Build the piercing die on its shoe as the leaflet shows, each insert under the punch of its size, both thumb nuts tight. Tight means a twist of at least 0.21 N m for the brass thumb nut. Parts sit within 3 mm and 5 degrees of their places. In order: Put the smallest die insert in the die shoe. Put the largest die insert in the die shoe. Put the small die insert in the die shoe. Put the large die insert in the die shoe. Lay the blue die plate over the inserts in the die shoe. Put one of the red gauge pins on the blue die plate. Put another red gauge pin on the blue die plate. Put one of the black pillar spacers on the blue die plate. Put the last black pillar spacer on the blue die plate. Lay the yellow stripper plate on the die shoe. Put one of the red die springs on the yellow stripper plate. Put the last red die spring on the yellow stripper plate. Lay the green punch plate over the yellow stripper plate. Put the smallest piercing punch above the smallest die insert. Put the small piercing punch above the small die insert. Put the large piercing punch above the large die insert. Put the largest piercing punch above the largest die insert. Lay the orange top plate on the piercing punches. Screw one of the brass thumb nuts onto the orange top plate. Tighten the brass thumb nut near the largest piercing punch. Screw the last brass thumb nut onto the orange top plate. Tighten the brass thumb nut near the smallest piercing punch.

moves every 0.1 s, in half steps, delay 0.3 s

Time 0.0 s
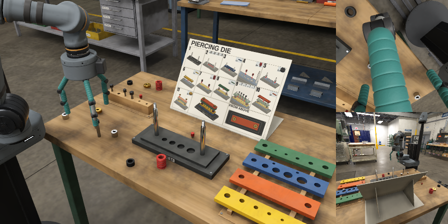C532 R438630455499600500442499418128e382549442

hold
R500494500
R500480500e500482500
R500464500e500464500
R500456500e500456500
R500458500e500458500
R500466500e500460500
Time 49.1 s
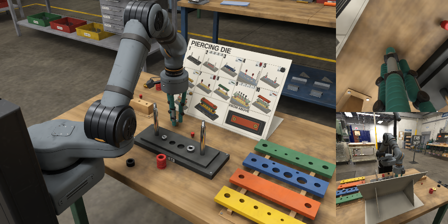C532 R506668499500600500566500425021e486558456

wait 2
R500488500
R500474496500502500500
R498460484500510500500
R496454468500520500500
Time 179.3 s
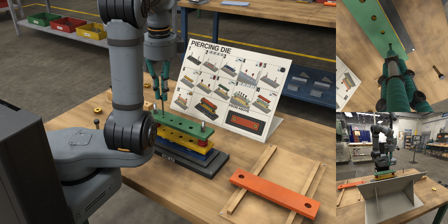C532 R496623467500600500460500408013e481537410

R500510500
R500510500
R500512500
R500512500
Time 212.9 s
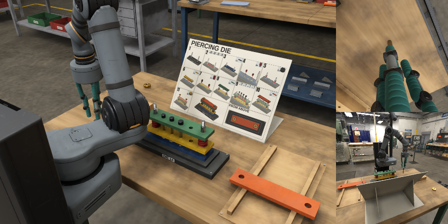C532 R435649483500600499456500410030e460540442

R501512498
hold
hold
R500498500500500500481
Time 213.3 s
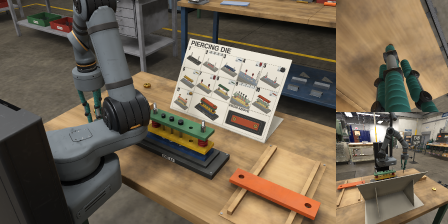C532 R435655483500600499456500410030e459542446

hold
hold
hold
hold
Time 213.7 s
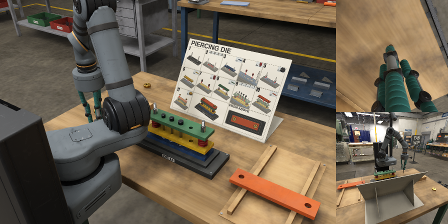C532 R435655483500600500456500410025e459542446

hold
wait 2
R500486500
R506472496
R528464484500502500500
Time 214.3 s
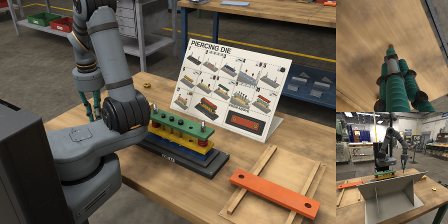C532 R435655483500600499456500410019e458542446

R556460469500504500500
R578460457500506500500
R588462450500508500500
R593462448498510499500
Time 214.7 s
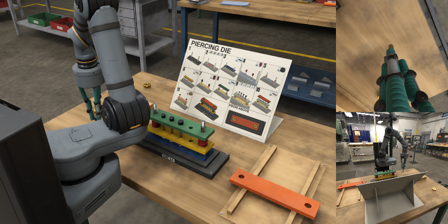C532 R437650482500600500456500410019e462540441

R593462448498510499500
R595462448499508497500
R596464446499508497500
R594464446499510497500
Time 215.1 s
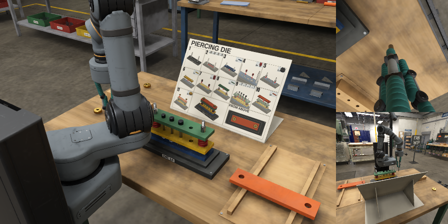C532 R455641471499600501451500413019e473537423

R595462448499510497500
R597462454497508497500
R600462457497508497500e502498468
R603462467498508499500e507498483
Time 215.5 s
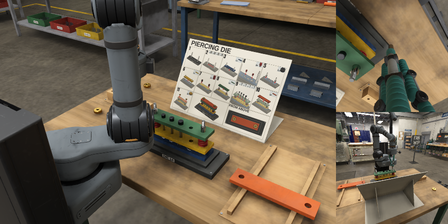C532 R475633460499600501445500417019e478537405

R606464474500508500500
R603466493499508497500
R594472504498508495500
R569484507
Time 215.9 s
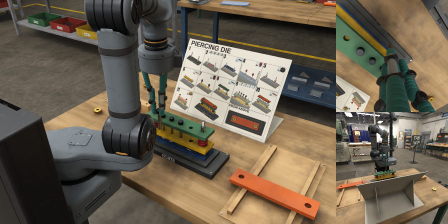C532 R496625450499600500440499420019e478536397

R544496503501502498500
R521510502501502498500
R506520502
R499514502
